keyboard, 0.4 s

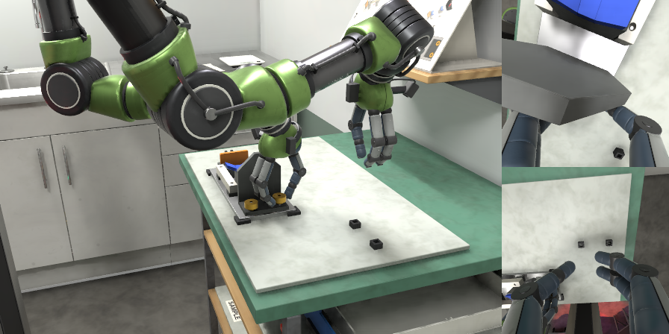R 200 323 851, 0 100 0, 31 0 -95, 27, tips 0 -23 145, 12 21 146, -12 22 146. L 42 437 933, -5 100 1, 85 3 53, 31, tips 0 25 145, 12 -24 147, -12 -24 146. Base. Camera 487, -1 37 93, 100 3 0

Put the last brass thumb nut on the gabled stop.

R> x1 L> d4 r2 s23 i5 j2
